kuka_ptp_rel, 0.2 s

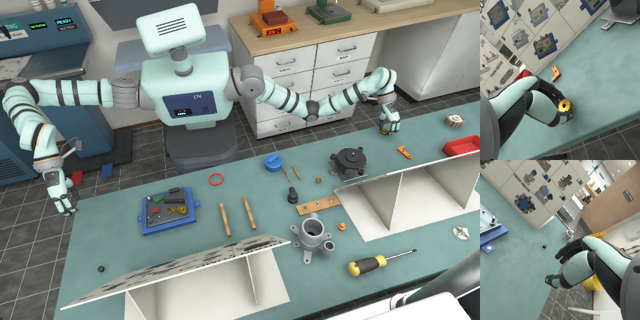R joints 119 100 -95 116 -109 67 -163, 529 -317 154, 0 0 -100, 99 17 0, 35, tips 12 16 105, 18 63 105, 3 63 106. L joints 11 51 83 80 87 -128 6, 250 748 15, 0 0 -100, -93 -36 0, 17, tips 13 -23 104, 18 -55 105, 3 -51 104. Torso joints 155. Base. Camera 973 164 738, -67 0 -74, 9 99 -8

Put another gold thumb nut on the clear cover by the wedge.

R: PTP_REL {A1 -0.28, A2 -0.18, A3 -0.17, A4 -0.11, A5 -0.04, A6 -0.36, A7 0.17}
R: GRIP(35.0)
L: PTP_REL {A1 0.82, A2 0.53, A3 0.33, A4 -0.06, A5 0.10, A6 -1.55, A7 0.80}
L: GRIP(2.3)
L: SET_thumb({thumb_x 0.0, thumb_y -1.1, thumb_z -0.5})
L: SET_index({index_x -0.2, index_y 1.6, index_z -0.1})
L: SET_middle({middle_x 0.3, middle_y 1.3, middle_z -0.2})
SET_torso({t1 1.3})
